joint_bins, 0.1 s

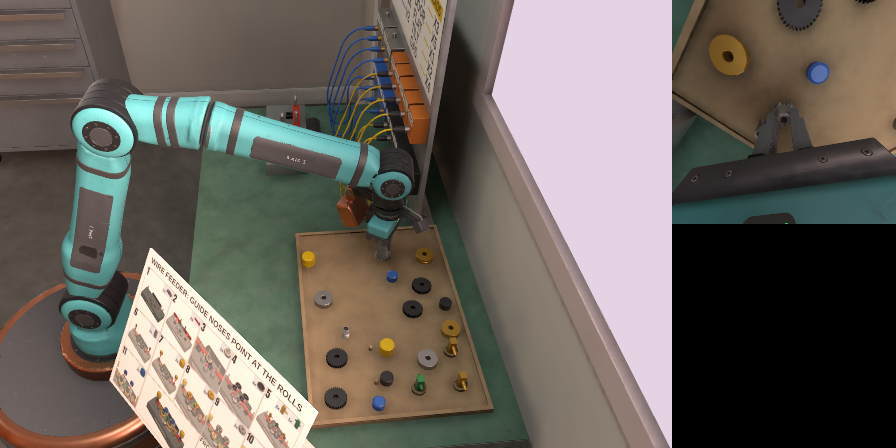R joints 29 14 92 0 74 -155, 699 -352 35, 0 0 -100, -81 -59 0, 18. Base. Camera 192 -1101 1018, 32 63 -71, 90 -44 2

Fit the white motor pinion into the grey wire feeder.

128 127 126 128 131 128 1 128 128 128
